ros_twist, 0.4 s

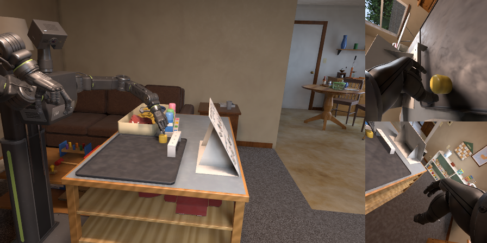R 384 -473 333, 0 0 -100, 96 29 0, 56, tips 13 5 105, 20 74 105, 5 74 105, -9 34 55, -18 33 50. L 587 200 69, 31 11 -94, -42 90 -3, 40, tips 12 -3 105, 13 -75 105, 5 -36 62, -8 -34 55, -18 -33 50. Base. Camera 839 -1154 521, -10 96 -27, 99 11 4

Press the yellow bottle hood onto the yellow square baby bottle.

right_twist: {linear: {x: 0.000, y: 0.000, z: 0.000}, angular: {x: 0.00, y: 0.00, z: 0.00}}
right_gripper: {position: 0.056}
right_thumb: {thumb_x: 0.000, thumb_y: 0.000, thumb_z: 0.000}
right_index: {index_x: 0.000, index_y: 0.000, index_z: 0.000}
right_middle: {middle_x: 0.000, middle_y: 0.000, middle_z: 0.000}
right_ring: {ring_x: 0.000, ring_y: 0.000, ring_z: 0.000}
right_little: {little_x: 0.000, little_y: 0.000, little_z: 0.000}
left_twist: {linear: {x: 0.005, y: 0.001, z: 0.027}, angular: {x: -0.23, y: 0.53, z: 0.21}}
left_gripper: {position: 0.040}
left_thumb: {thumb_x: 0.000, thumb_y: 0.000, thumb_z: 0.000}
left_index: {index_x: 0.000, index_y: 0.000, index_z: 0.000}
left_middle: {middle_x: 0.000, middle_y: 0.000, middle_z: 0.000}
left_ring: {ring_x: 0.000, ring_y: 0.000, ring_z: 0.000}
left_little: {little_x: 0.000, little_y: 0.000, little_z: 0.000}
cmd_vel: {linear: {x: 0.000, y: 0.000}, angular: {z: 0.000}}
